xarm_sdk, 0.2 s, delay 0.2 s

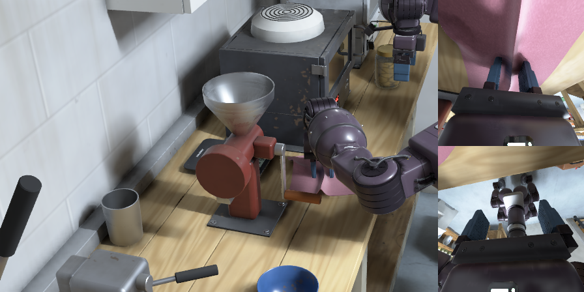R 458 -31 219, 0 0 -100, 0 -100 0, 94. L 621 197 13, 0 1 -100, -96 -28 0, 34. Camera 208 1736 1021, 36 -79 -50, -92 -37 -8
right.set_servo_cartesian([457.9, -31.0, 219.4, -180.0, 0.0, 0.0])
right.set_gripper_position(850)
left.set_servo_cartesian([621.3, 197.1, 13.5, 180.0, 0.4, -73.7])
left.set_gripper_position(309)

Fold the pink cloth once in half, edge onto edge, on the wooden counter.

right.set_servo_cartesian([458.2, -30.7, 219.4, -180.0, 0.0, 0.0])
left.set_servo_cartesian([625.0, 201.3, 10.4, 179.9, 0.4, -73.8])
left.set_gripper_position(155)
